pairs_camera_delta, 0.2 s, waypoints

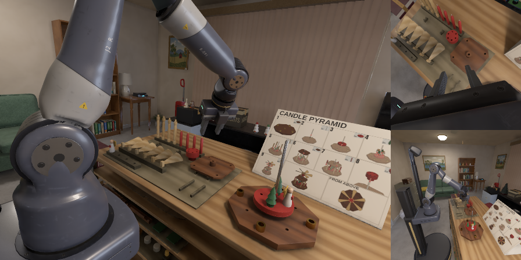R 52 2 680, -22 68 70, 95 -3 32, 46. Base. Camera 1287, 7 -95 -30

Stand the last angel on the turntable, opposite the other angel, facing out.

position x=-90 y=-9 z=+39 rotation rx=-0.6 ry=+12.7 rz=+3.8 | base forward=+0 left=+0 turn_left=+0.0
